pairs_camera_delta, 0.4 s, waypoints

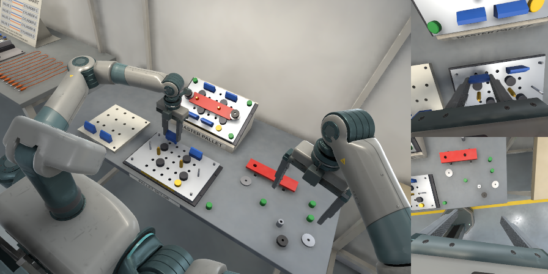R 244 166 653, -9 70 71, 69 55 -46, 128. L -147 -8 1091, -11 70 70, 85 43 -30, 57. Base. Camera 867, 9 -70 -71

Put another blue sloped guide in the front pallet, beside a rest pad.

R: position x=-1 y=+0 z=+0 | L: position x=+7 y=+13 z=+10 rotation rx=+0.1 ry=+0.3 rz=-0.3 grip=-10 | base forward=+0 left=+0 turn_left=+0.0
